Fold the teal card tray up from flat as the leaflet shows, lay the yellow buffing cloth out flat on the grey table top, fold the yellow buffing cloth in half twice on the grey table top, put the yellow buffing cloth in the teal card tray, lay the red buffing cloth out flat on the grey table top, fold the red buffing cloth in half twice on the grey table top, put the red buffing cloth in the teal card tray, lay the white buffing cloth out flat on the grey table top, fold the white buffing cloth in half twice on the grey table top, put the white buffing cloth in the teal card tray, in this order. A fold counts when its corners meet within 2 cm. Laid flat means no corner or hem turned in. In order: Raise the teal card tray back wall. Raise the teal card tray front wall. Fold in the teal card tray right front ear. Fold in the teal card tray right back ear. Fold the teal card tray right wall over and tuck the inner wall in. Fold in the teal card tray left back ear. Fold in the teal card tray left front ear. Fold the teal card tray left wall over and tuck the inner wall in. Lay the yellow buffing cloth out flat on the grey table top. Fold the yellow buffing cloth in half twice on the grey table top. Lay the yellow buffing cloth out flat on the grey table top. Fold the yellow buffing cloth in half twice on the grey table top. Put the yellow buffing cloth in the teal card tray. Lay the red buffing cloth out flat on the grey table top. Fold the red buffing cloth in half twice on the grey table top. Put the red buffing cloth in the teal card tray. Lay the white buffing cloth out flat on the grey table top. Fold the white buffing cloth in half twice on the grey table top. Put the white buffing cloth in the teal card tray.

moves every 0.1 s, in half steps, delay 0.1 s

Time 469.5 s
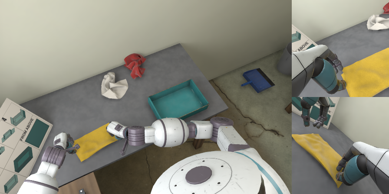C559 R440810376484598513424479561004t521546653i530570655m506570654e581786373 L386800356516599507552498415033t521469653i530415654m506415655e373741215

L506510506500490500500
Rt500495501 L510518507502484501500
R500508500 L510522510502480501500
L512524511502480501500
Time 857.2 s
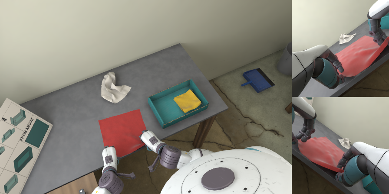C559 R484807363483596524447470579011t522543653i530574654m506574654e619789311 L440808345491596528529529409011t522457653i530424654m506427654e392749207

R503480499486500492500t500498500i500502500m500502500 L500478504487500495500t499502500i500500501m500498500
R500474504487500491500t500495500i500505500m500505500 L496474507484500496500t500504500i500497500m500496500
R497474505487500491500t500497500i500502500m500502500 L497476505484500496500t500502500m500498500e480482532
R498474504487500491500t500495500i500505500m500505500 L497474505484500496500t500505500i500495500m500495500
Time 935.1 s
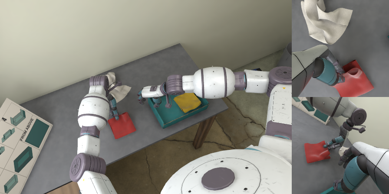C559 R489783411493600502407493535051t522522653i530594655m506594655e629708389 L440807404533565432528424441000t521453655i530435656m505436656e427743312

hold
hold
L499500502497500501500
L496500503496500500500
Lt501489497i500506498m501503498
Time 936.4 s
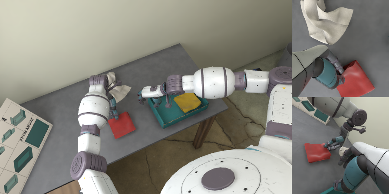C559 R489783411493600502407493535051t522522653i530594655m506594655e629708389 L440807404533564431528423443006t521455653i530429655m506429654e428742313

Lt500502500
Lt500503500i500497500m500497500
hold
hold
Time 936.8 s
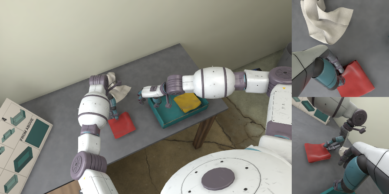C559 R489783411493600502407493535051t522522653i530594655m506594655e629708389 L440807404533564431528423443012t521459653i530426654m506425654e428742313

Lt500502500i500498500m500498500
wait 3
L498498504t501502500i500498500m500498500
L498496508
L496492511503500499500t500505500i500494500m500495500
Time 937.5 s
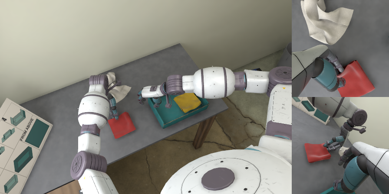C559 R489783411493600502407493535051t522522653i530594655m506594655e629708389 L440806405533564431528423443020t521462653i530422654m506422654e428741314

L496492511t500502500i500498500m500498500
L492492514504500502500t500504500i500496500m500496500
L492492519507500504500t500502500i500498500m500498500
L490488518511502506500t500505500i500495500m500495500
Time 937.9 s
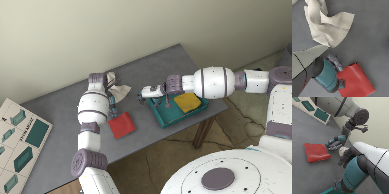C559 R489783411493600502407493535051t522522653i530594655m506594655e629708389 L439805407533566432528424441027t521466653i530418654m506418654e429740315

L489484512515502506500t500502500i500498500m500498500e475500484
L489476503520504509500t500505500i500496500m500496500
L489470494524508511500t500502500i500498500m500498500
L491468491525510509500t500504500i500496500m500496500
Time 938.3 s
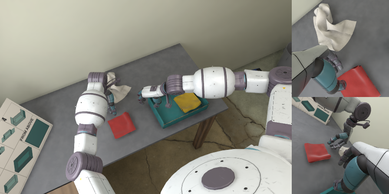C559 R489783411493600502407493535052t522522653i530594655m506594655e629708389 L436800410525577441531436429037t521471653i530413654m506413654e421741309

L492472486523512508500
L491480484522516505500
L489488478521520503500
L487494474521520500500i500501500
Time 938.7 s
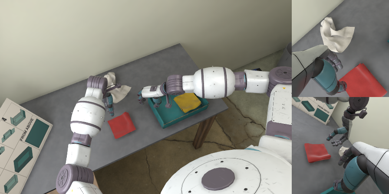C559 R489783411493600502407493535052t522522653i530594655m506594655e629708389 L434796407516586452526449418042t521473653i530411654m506410654e415744301

L487494474519520499500m500501500
L487496474518522501500
L486494476518522501500
L486496476518522501500t501497500i500501500
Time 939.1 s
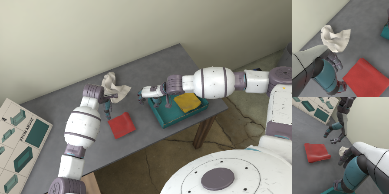C559 R489783411493600502407493535052t522522653i530594655m506594655e629708389 L431795403509592463513462408041t521473653i530412654m506411654e408747289

L486496476521522500500t501500500i499500500
L487498474521520500500
L485496474520520502500t500501500
L487494474520522502500
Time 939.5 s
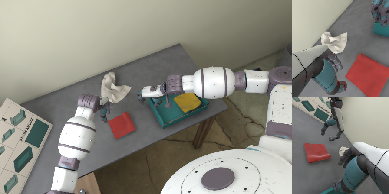C559 R489783411493600502407493535052t522522653i530594655m506594655e629708389 L428794398503597476498476403040t522473653i529412654m506411654e402750277

L487494474520522502500i501500500
L487498474519522499500e474500443
L488498475519522499500t500499500m500501500
L491500475518522496500t500498500i500501500
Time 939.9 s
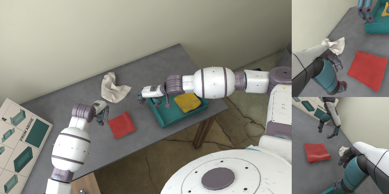C559 R489783411493600502407493535052t522522653i530594655m506594655e629708389 L425793394499600490482490402040t522473653i530412654m506411654e397750265

L495500472517522493500t500500501
L493500471518522492500t500498500
L493502471518522492500t500496499i500503500m500502500
L493502471516522491500t500499500i500500501m500501500
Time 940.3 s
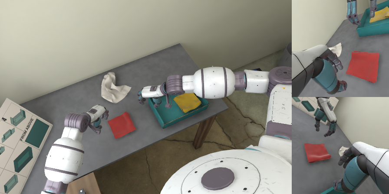C559 R489783411493600502407493535052t522522653i530594655m506594655e629708389 L423793388502600504466504406038t522471653i530413654m506412654e394751253

L495502472516522491500
L496502473516522491500i500499500
L496502473515522492500
L495502479513518493500
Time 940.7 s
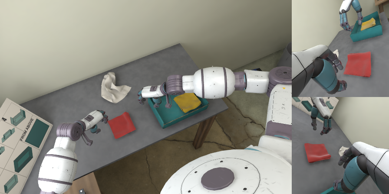C559 R489783411493600502407493535052t522522653i530594655m506594655e629708389 L423793383509598515452518414037t522471653i530413655m506413654e392751243

L496502486510514494500
L499502493
hold
L500500500
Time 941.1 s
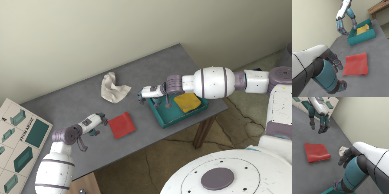C559 R489783411493600502407493535052t522522653i530594655m506594655e629708389 L422793380514597520446524420037t522471653i530413655m506413654e392752238

hold
R498500499
R490504490500506500500 L495500497
R479510480498514499500 L489500494
R467518468499522497500 L481500490500498500500
R456520460499526497500 L477500488500496500500
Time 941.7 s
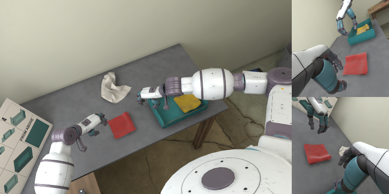C559 R487784409494600502408494540052t522522653i530594655m506594655e627710390 L421793380514597520446524420037t522471653i530413655m506413654e392752238

R452522454499530497500 L475500484500494500500
R453520452499530497500 L476500482
R453520452499530497500e434546505 L476500482500496500500
R451522453499530497500 L476498485500496500500
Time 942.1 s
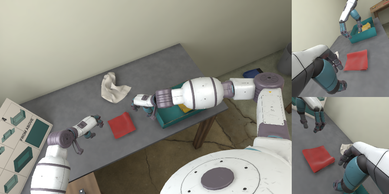C559 R476789399496600501420496560052t522522653i530594655m506594655e613722391 L416793376513597520448524418037t522471653i530413655m506413654e390750233

R451522453499532497500 L475498487500496500500
R451522453500532496500 L475500487500496500500
R451520455500530496500e415544497 L476500485500496500500
R453520461499528497500 L479498484500496500500
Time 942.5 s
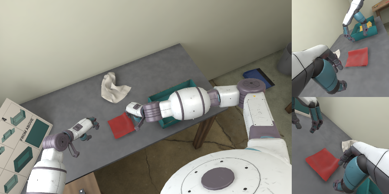C559 R468793391498600500433498575052t522522653i530594655m506594655e601731390 L411793374512597521451524416037t522471653i530413655m506413654e389749230

R460522469499522497500 L486498488
R468526476497516496500
R473528483499512497500 L500500500
R474530486499512497500e460520490
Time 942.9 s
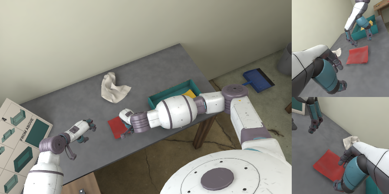C559 R459797384500600499447501585052t522522653i530594655m506594655e587738389 L408793371512597521452524416037t522471653i530413655m506413654e389748227

R475528487498512499500
R477526488498510499500
R483526489498508499500
R489522492
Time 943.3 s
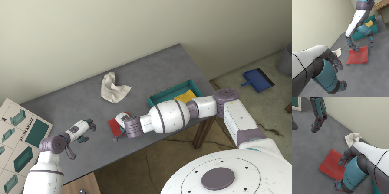C559 R454804381501600497454503589052t522522653i530594655m506594655e579743386 L408793371512597521452524416037t522471653i530413655m506413654e389748227

R496520495500502500500
R500518500
R500512500
R500508500
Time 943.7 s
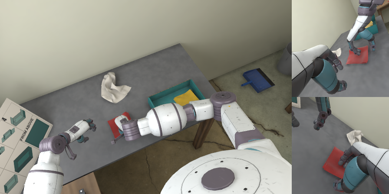C559 R453808380501600497456503590052t522522653i530594655m506594655e577746384 L408793371512597521452524416037t522471653i530413655m506413654e389748227

R501504498
hold
hold
hold
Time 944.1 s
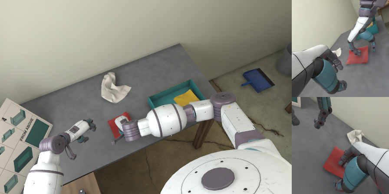C559 R453809380501600497456503590052t522522653i530594655m506594655e577746384 L408793371512597521452524416037t522471653i530413655m506413654e389748227

hold
R500502500
R500504500
R500504500
R500504500
hold
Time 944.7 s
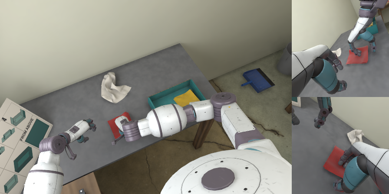C559 R453810380501600497456503590052t522522653i530594655m506594655e577746384 L408793371512597521452524416037t522471653i530413655m506413654e389748227

R500504500
hold
R500504500
hold
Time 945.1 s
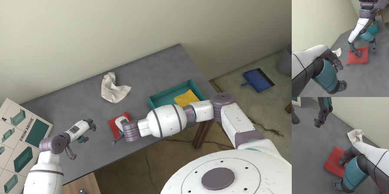C559 R453810380501600497456503590052t522522653i530594655m506594655e577747384 L408793371512597521452524416037t522471653i530413655m506413654e389748227

R500504500
R500504500
hold
hold
hold
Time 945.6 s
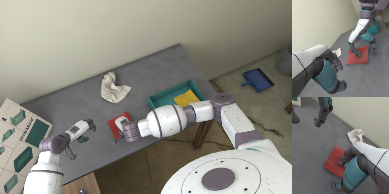C559 R453811380501600497456503590051t522522653i530594655m506594654e577747384 L408793371512597521452524416037t522471653i530413655m506413654e389748227

Ri500501499
R500504500m500501500
hold
R502502496
R504502493
R507502488i500500501
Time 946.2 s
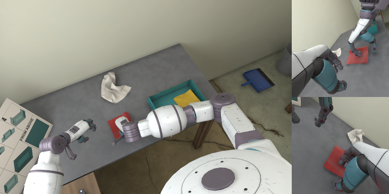C559 R453811380501600497456503590052t522522653i530595654m506595654e577747383 L408793371512597521452524416037t522471653i530413655m506413654e389748227

R509504484
R511504481
R511504476
R513504473
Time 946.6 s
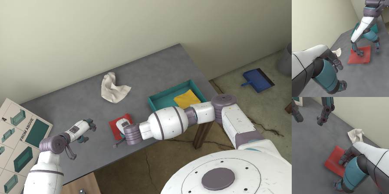C559 R455811376501600498456502590053t522522653i530596655m506595654e578748383 L408793371512597521452524416037t522471653i530413655m506413654e389748227

R514502471i500498500m500499501
R516504470
R517504468
R516504466
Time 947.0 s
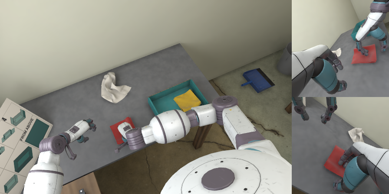C559 R458811369501600498456502590052t522522653i530594655m506595655e580750381 L408793371512597521452524416037t522471653i530413655m506413654e389748227

R516504466m500499500
R517504464
R517504464
R517504464
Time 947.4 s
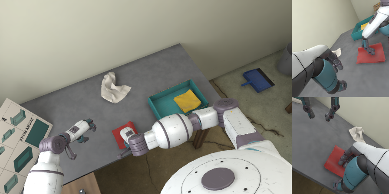C559 R461811363501600498456502590052t522522653i530594655m506595655e581752380 L408793371512597521452524416037t522471653i530413655m506413654e389748227

R517504464i500499499
R516504466
R515504467
R514502469i500501500
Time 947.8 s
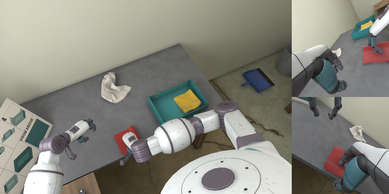C559 R464811356501600498456502590051t522522653i530593654m506594655e583755377 L408793371512597521452524416037t522471653i530413655m506413654e389748227

R514504474m500499500
R511504476
R510502478
R509502480
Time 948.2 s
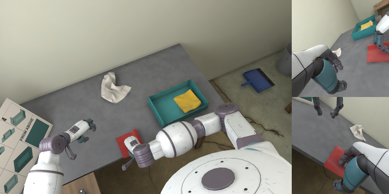C559 R467811350501600498456503590052t522522653i530594654m506594654e584757375 L408793371512597521452524416037t522471653i530413655m506413654e389748227

R509504484
R506502489
R503502495
hold
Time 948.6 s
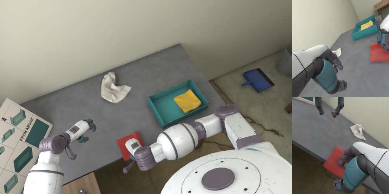C559 R468811348501600497456503590052t522522653i530594654m506594654e584758375 L408793371512597521452524416037t522471653i530413655m506413654e389748227

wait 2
R500492500504500502500t500499501i500501501m501501500
R501486498509500505500i500502501m501502500
R501482498512500507500t500499500i500501500m500502500
R503486499513500505500
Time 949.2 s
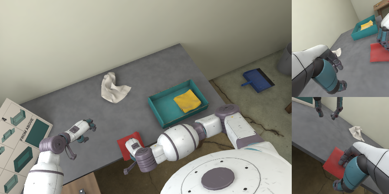C559 R468809348499600502456498590054t522521654i530595655m507595654e584758375 L408793371512597521452524416037t522471653i530413655m506413654e389748227

R503496499519500508500t500499500i500501500
R501504498525500513500t500498500m500501500e501508494
R505510496528500515500
R505508496529500514500i500501500m500501500
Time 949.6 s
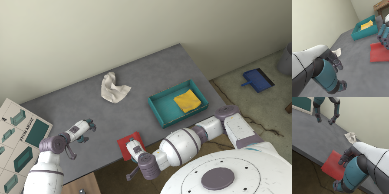C559 R468808349491598516457482588056t521520653i530596655m506596655e585759374 L408793371512597521452524416037t522471653i530413655m506413654e389748227

R506510494529500514500
R505512496529500514500t500499500i500501500m500501500e498510487
R505514496527500513500i500501500m500502500
R502514496527500513500t500499500i500501500
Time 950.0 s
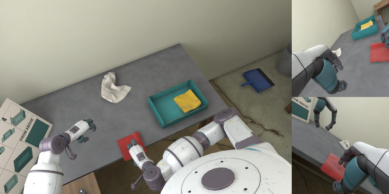C559 R469809349482591536460459582058t521519653i530597655m506597655e585762371 L408793371512597521452524416037t522471653i530413655m506413654e389748227

R503518495526500512500t500498500i500502500m500502500
R503516495525500513500m500501500
R503518495526500514500t500498500i500502500m500502500e502524476
R503520495527500513500m500501500e509532466
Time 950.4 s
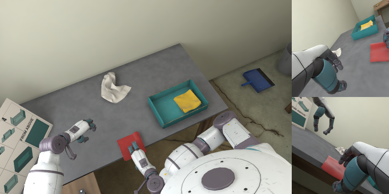C559 R469813348473579555465439571062t521517653i530599655m506600655e585766367 L408793371512597521452524416037t522471653i530413655m506413654e389748227

R500520500522500510500t500497500i500502500m500502500e513532464
R496518507518500510500t500498500m500501500
R494518511518500510500t500497500i500503500m500502500e507520474
R497518510516500509500t500499500i500502500
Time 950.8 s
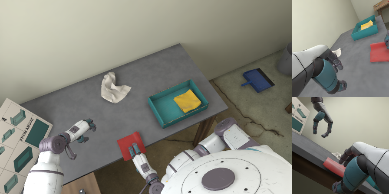C559 R468816350468568566470427561067t521514653i530602655m506601654e587772360 L408793371512597521452524416037t522471653i530413655m506413654e389748227

R496512511511500506500t500499500
R492504519
R491502520
R492502519t500502500i500498500m500498500
